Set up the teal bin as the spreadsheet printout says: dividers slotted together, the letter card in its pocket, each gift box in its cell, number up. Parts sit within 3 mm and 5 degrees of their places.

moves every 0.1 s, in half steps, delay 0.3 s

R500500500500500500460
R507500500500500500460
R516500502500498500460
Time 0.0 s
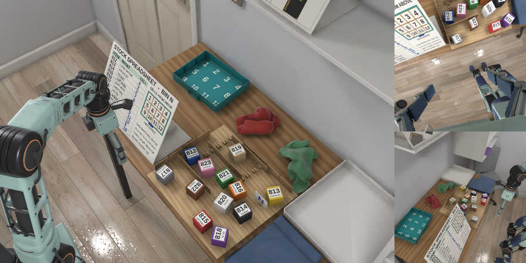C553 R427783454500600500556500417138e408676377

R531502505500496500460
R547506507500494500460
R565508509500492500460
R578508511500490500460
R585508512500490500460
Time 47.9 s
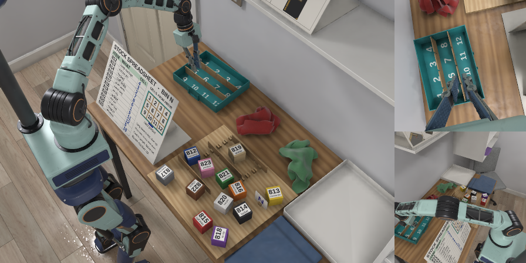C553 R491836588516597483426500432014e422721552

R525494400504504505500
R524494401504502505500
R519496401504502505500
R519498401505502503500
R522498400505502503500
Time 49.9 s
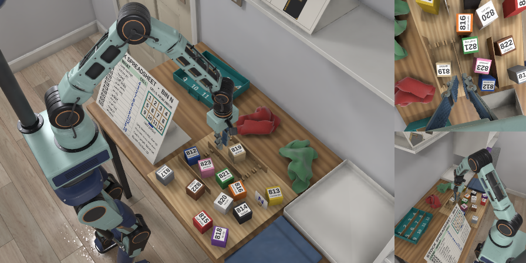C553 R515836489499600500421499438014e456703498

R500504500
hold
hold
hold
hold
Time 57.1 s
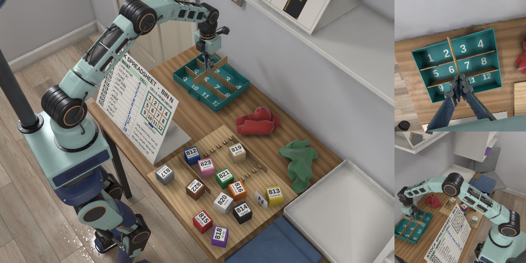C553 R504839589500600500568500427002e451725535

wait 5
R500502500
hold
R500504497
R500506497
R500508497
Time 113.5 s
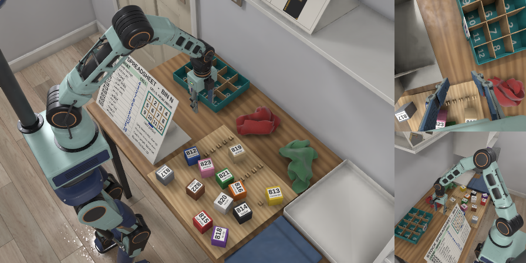C553 R500832531499600504578499562066e454699487

R532498404502506501500
R532498404
R528498402499504502500
R527500404500506503500
R528502402502506501500
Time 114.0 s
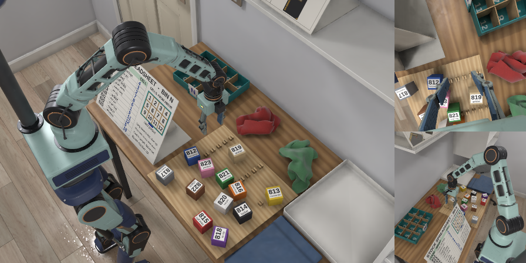C553 R508831504497600506581499559066e455699471

R530502403502504501500
R530500406502504501500
R532500404502504501500
R530500406500504500500
R531500402500506500500
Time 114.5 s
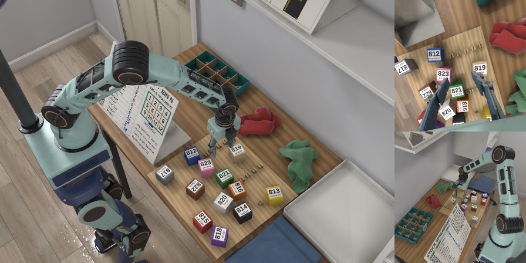C553 R516831477496600507583499555066e455703456

R532498404502506501500
R531498402502504501500
R530500403500504500500
R525500410500504500500
R522504422500504500500
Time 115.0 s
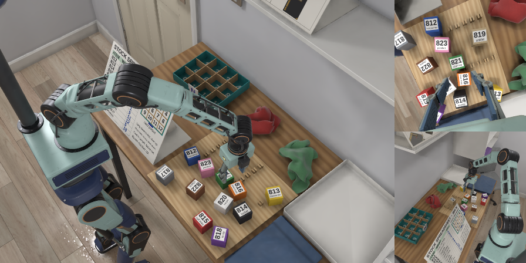C553 R525831451495599510586500551066e457712444

R515522444
R508538471500502500500
R504536491
R500528497
R500514500
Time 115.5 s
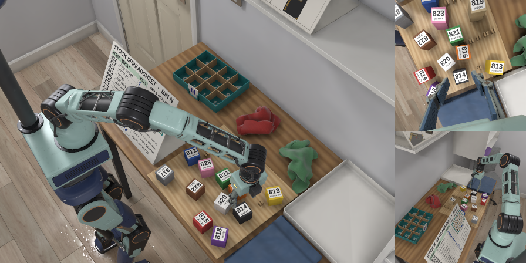C553 R530834431494599511587500549066e459722436

R500504500
hold
hold
hold
R500510500
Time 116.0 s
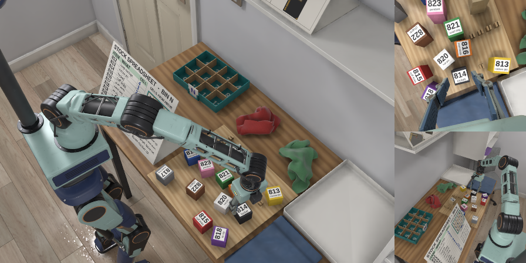C553 R531839430495599511588500548066e460724436

R500518500
R498522499
R500522497
R501520498
R501516498
R500510500
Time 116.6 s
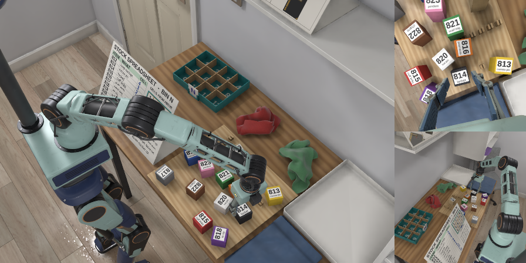C553 R530843430494599511588500548066e461726435

R500510500
hold
hold
hold
R498500499500500500479
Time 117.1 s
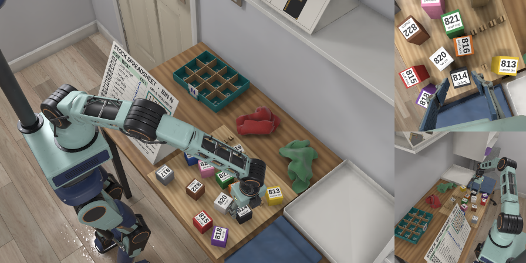C553 R531846429495599511588500548066e462728435

hold
hold
hold
hold
hold
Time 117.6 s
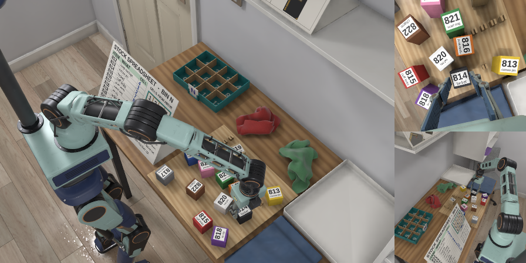C553 R531846429495599510588500548049e462728435

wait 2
R502488501
R502474501
R502458501
R502448501
R500440500
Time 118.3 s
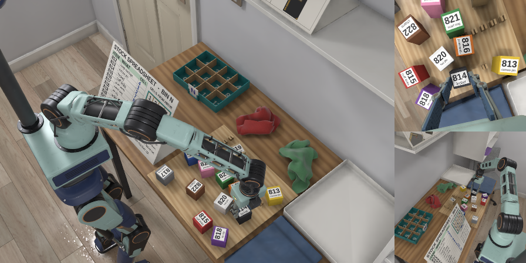C553 R531845429495599510588500548048e462727435

R499434504
R495436524502504501500
R495444545500508500500
R492464573499514502500
R488484592500520503500
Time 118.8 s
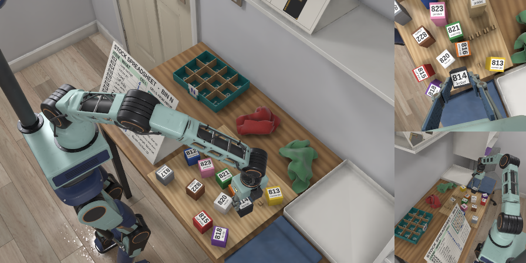C553 R531829430495599510588499548048e457717438

R491498602502522501500
R492502600500522500500
R491504599500520500500
R490504603502522501500
R489500601502522501500
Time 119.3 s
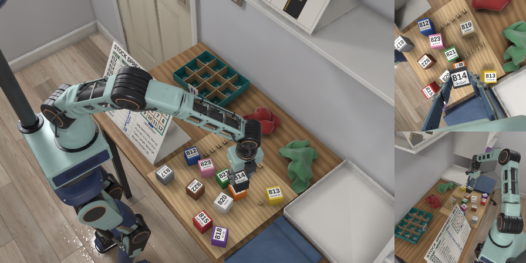C553 R528823453496599511594500533048e456707449

R492496597500520500500
R491498599501520498500
R489500601501522498500
R488502602502522501500
R488500602502522501500
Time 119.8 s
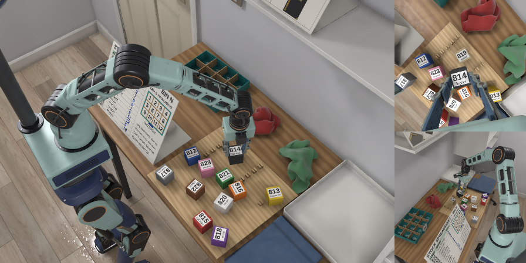C553 R525823480499599511599500513048e456702463

R489500601500522500500
R491498599500522500500
R489500601500520500500
R488500602500520500500
R489502605501522498500
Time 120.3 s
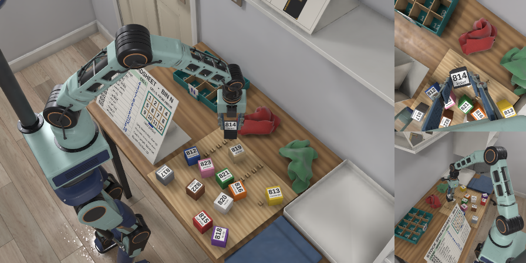C553 R522823508501599512600500492048e456700479

R491504602501522498500
R490502603500520500500
R490498603500520500500
R489498598501522498500
R487500597501522498500
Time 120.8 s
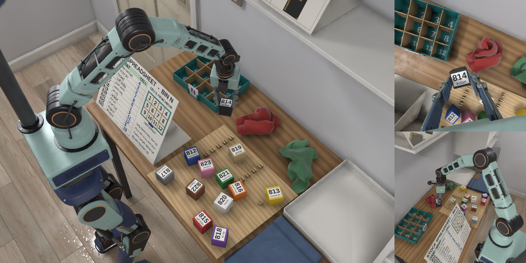C553 R519824536504599511596500471048e455702496

R489500601501522498500
R492500600500522500500
R490500603502522501500
R488502602501520498500
R489500605501520498500
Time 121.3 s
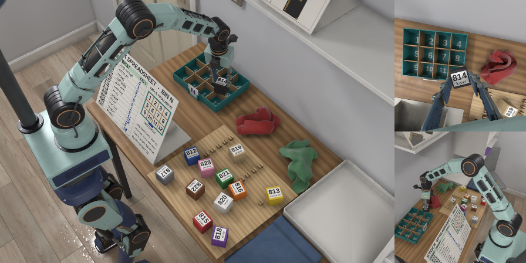C553 R516824564506599510588499452048e453707514

R491498605501522498500
R491500602501522498500
R490504596501520498500
R492518583501516498500
R497532559501512498500
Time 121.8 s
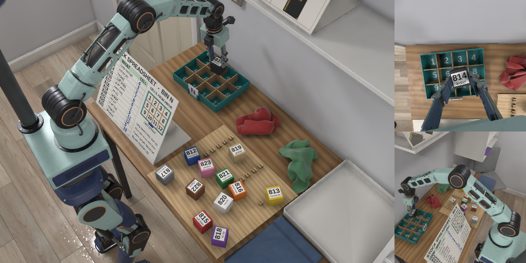C553 R513823592508599508576500435048e450720532

R499542532503508500500
R499542512
R500536500
R501526498
R501514498
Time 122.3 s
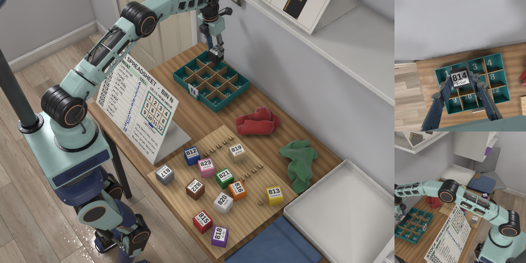C553 R511831608509599508568499426048e450734541

hold
hold
hold
hold
hold
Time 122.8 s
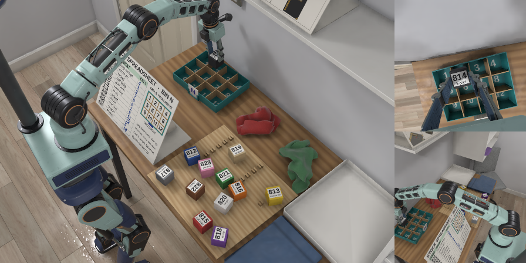C553 R512836608509599508568500427048e450735541

hold
R500502500
R500508500
R498510499
R500510497
R500510497
R500512497
R500512497
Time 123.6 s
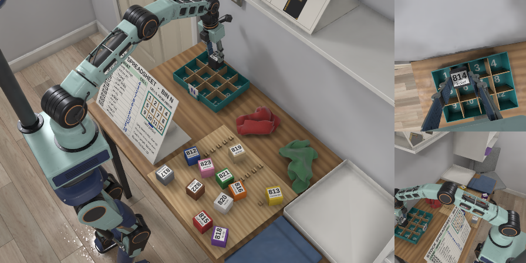C553 R511837608509599508568500427048e450736542

R501510498
R501510498
R500510500
R500510500
R502510501
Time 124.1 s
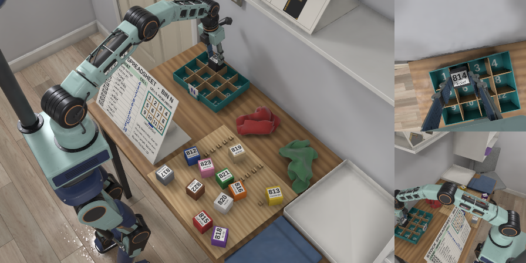C553 R512840607509599508568500427048e451737542

R502510501
R500510500
R498512499
R500512497
R500512500
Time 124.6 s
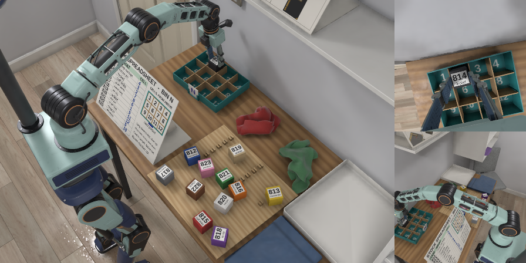C553 R512843608509599508568500427048e451739542

R500512500
R500510500
R500508500
R500510500
R500510500
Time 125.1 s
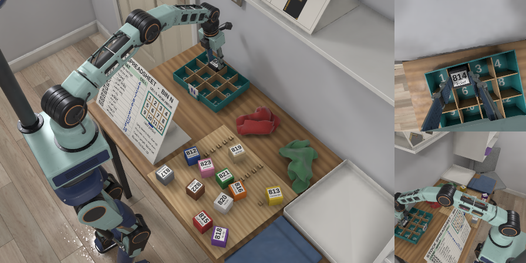C553 R512847607509599508568500427048e451741542

R500508500
R500500500
hold
hold
hold
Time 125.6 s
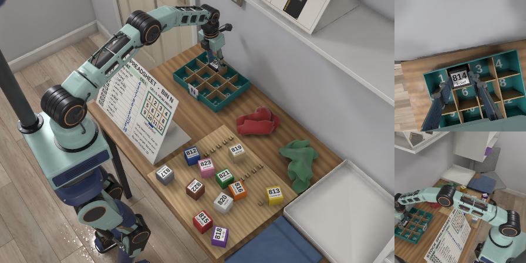C553 R512848607509599508568500427048e452742542

hold
hold
R500500500499500502514
R500500500499500502505
hold
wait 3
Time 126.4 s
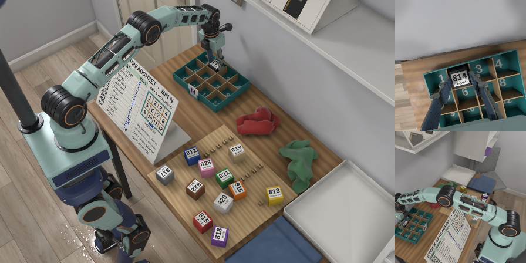C553 R512848607509599508568500427054e452742543

R500488500
R499474502
R499456502
R501444496500498500500
R503444472500492500500
R504452446500486500500
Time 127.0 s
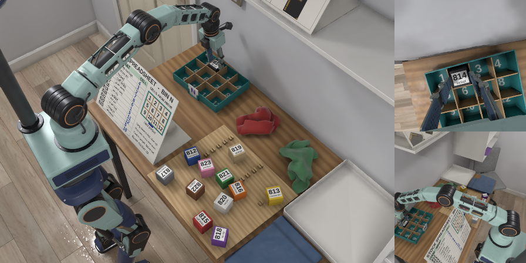C553 R511844607509599508568500427053e451739542

R505472420500480500500
R505488403500474500500
R506498396499474502500
R505498397499474502500
R506498396499474502500
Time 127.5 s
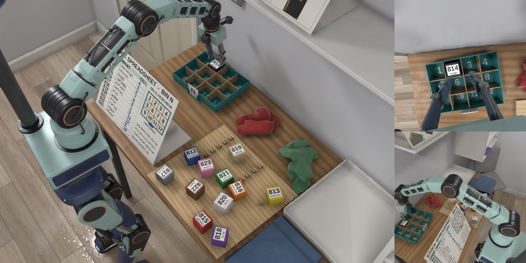C553 R513833594508599509577499436053e452721530

R506498396499474502500
R507498397499474502500
R509496395499472502500
R509496395499472502500
R508496393499474502500
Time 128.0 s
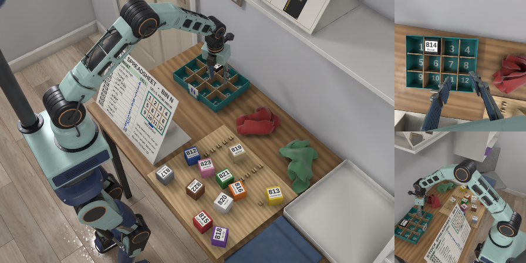C553 R514832565506599511590500457053e456709511

R508498393499474502500
R510498397500474500500
R509498395500474500500
R507498397499474502500
R505498400499472502500
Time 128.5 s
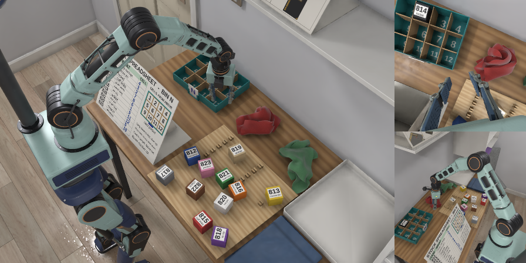C553 R517831536503599512598500482053e458704491

R503498399499470502500
R500500394500468500500
R497500394500466500500
R495500398500466500500
R492502401500464500500
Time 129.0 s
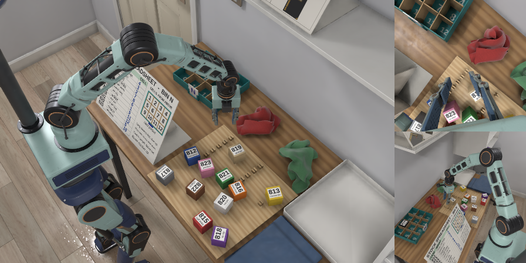C553 R519830508499599512600500509053e458703472

R489502399499464502500
R489500399497464500500
R492502398498464499500
R493504399500464500500
R493504397499464502500
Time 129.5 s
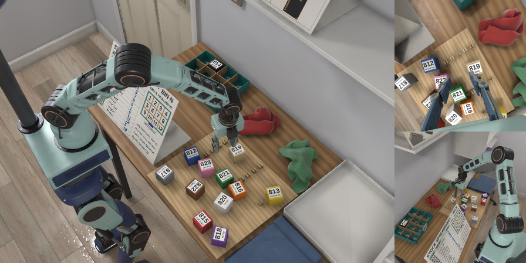C553 R517831480495599511591500542053e455703455

R493502399500464500500
R492498401500464500500
R489498401500464500500
R491498400500464500500
R490500397498464499500
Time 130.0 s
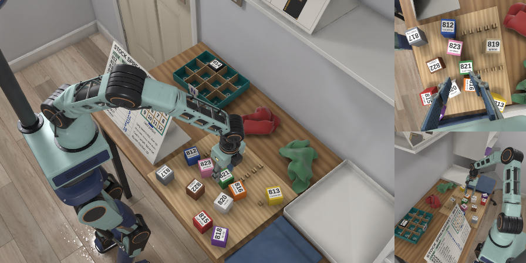C553 R515831452492599509571500570053e451707440

R489502401497464500500
R492500405499464502500
R494502409500466500500
R493508417498470499500e482536450
R495524442498480499500e485544450
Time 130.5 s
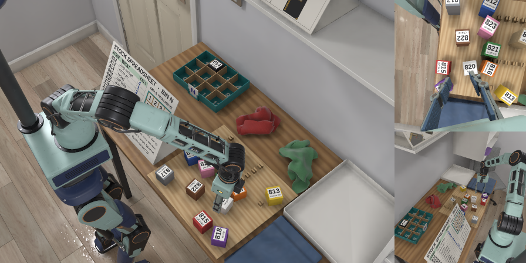C553 R512831425489599505543500590053e447713428

R497538466500488500500e494542461
R501536488
R501528498
R500514503
hold
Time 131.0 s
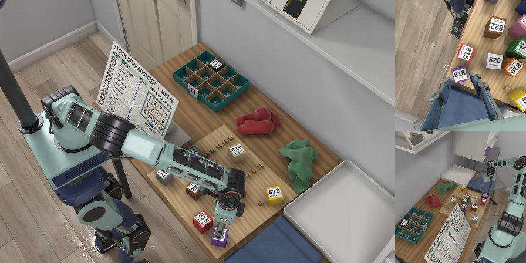C553 R511837408488599504524499597053e444723418

hold
hold
hold
R501508498500500500513
R501516498
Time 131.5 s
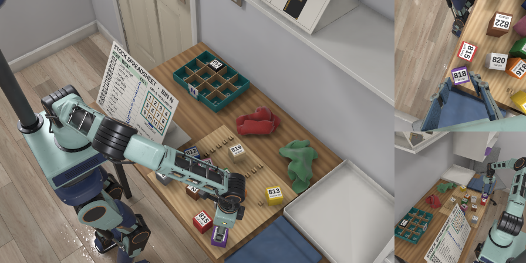C553 R511839409489599503524500597053e445723418

R500520500
R500520500
R502516501
R502512501
R500510503
R500510503
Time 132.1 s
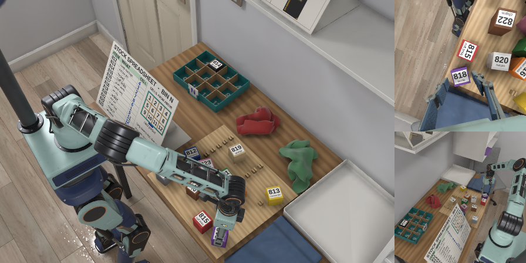C553 R511844408488599503524500597066e446726417

R500508500
hold
R500500500
hold
hold
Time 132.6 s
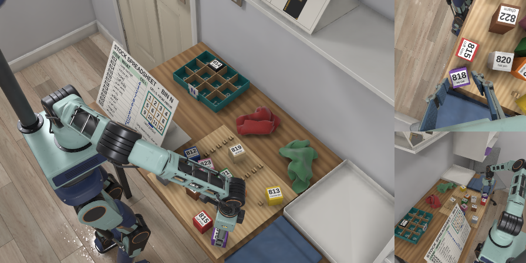C553 R511846409488599503524500597066e447727417

R500500500500500500478
hold
hold
hold
hold
hold
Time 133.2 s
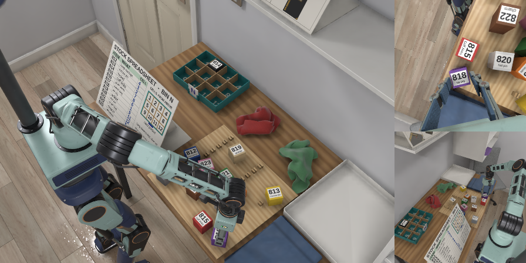C553 R511846409489599503524500597049e447727417

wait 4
R500490500
R500476500
R501460498
R503446500
R502438501
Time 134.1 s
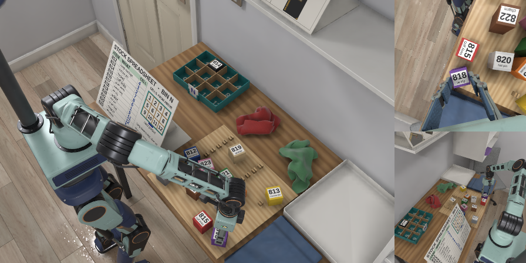C553 R511844409489599503524500597048e446726417

R499436504499502502500
R501438523500508500500e485466514
R503446547500516500500
R505466572500526500500
R508484592502534501500
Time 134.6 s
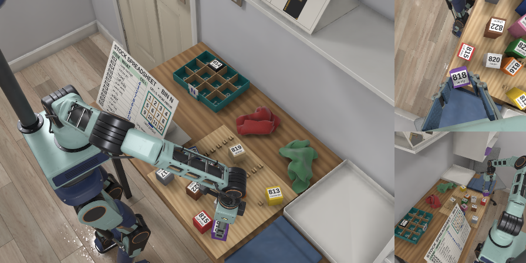C553 R512829410489599503525500597048e442717420

R507498596502536501500
R507500596500536500500
R508500599500536500500
R508498599500536500500
R506500598502536501500
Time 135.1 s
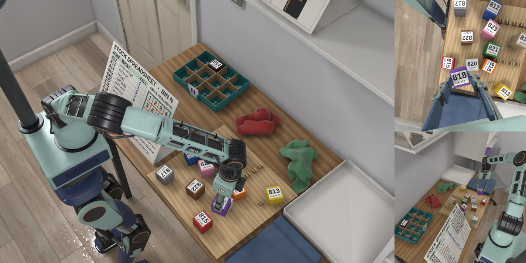C553 R513823432490599506551500586048e444708430

R508500599503536500500
R509500597501536498500
R509500597500536500500
R509502600500536500500
R511500599500534500500
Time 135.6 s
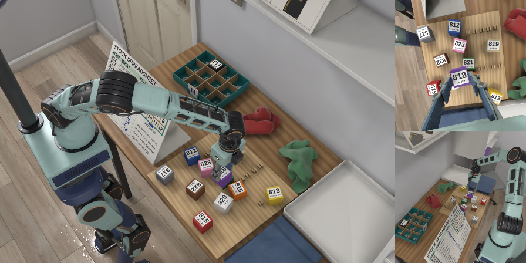C553 R515823458493599509577500564048e448703443

R509498600502536501500
R510498603500536500500
R511500601501536498500
R510502603501536498500
R504502601500534500500e513502554
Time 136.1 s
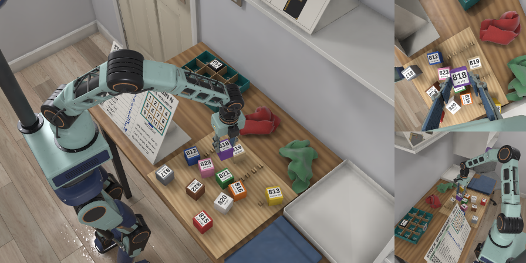C553 R517823486496599510594501534048e453701458

R499500600500532500500
R493500599501528498500
R488500602501524498500
R485500603500522500500
R485500600500524500500
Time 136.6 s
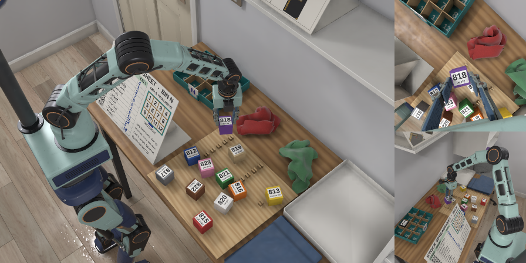C553 R518823514500599511600500502048e457701474

R483502603501524498500
R480502604501524498500
R480502604500524500500
R480502604500522500500
R483502603501522498500
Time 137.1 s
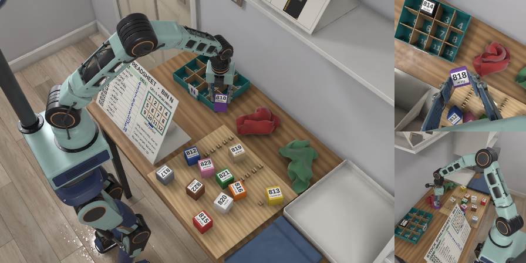C553 R514824542503599511598500480048e456702492

R486500606501524498500
R485500603501524498500
R484498604501522498500
R482498600501522498500
R481498599500524500500
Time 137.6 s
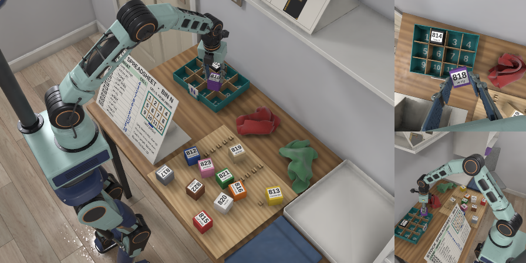C553 R509824570505599510591500458048e454708512

R483500599500524500500
R483502603503522500500
R484504604501522498500
R485506600501522498500
R487518584501518498500
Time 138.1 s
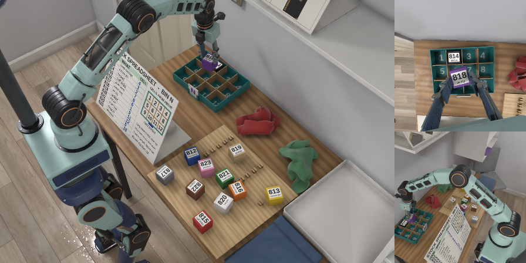C553 R504824598507599508579499439048e450719531

R491530560501514498500
R497538532
R499544512503502500500
R502536501
R501524498
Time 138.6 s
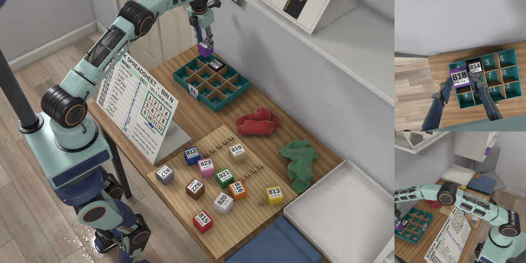C553 R500829620509599507568499427048e446738546

R498512499
hold
hold
hold
hold
